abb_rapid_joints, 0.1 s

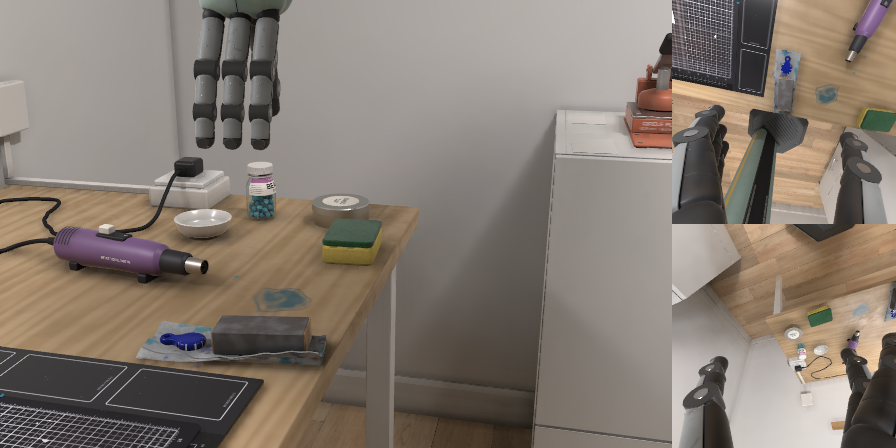R joints 108 39 -106 141 -70 -16 70, 418 -100 345, 33 18 -93, -50 87 -1, 126, tips 0 -76 145, 23 102 129, 0 74 147, -23 103 129. L joints 99 80 -119 141 -76 -15 -69, 296 339 236, 0 0 -100, 79 -61 0, 126, tips 0 76 145, 23 -74 147, 0 -74 147, -23 -74 147. Torso joints 856. Camera -371 639 366, 82 -48 -31, -50 -86 -1
T_ROB_R: MoveAbsJ [107.6,38.8,-105.6,141.0,-69.6,-15.9,70.1], vmax, fine, tool0;
T_ROB_R: g_MoveTo 126.1;
T_ROB_R: Set_thumb [0.0,-75.7,144.6];
T_ROB_R: Set_index [23.0,102.4,129.1];
T_ROB_R: Set_middle [0.0,73.7,146.8];
T_ROB_R: Set_ring [-23.0,102.5,128.9];
T_ROB_L: MoveAbsJ [98.8,80.1,-118.7,141.2,-76.2,-14.8,-68.7], vmax, fine, tool0;
T_ROB_L: g_MoveTo 126.1;
T_ROB_L: Set_thumb [0.0,75.7,145.1];
T_ROB_L: Set_index [23.0,-73.9,146.7];
T_ROB_L: Set_middle [0.0,-74.3,146.8];
T_ROB_L: Set_ring [-23.0,-74.0,146.6];
Set_torso [856.3];

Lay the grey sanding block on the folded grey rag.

Stop;
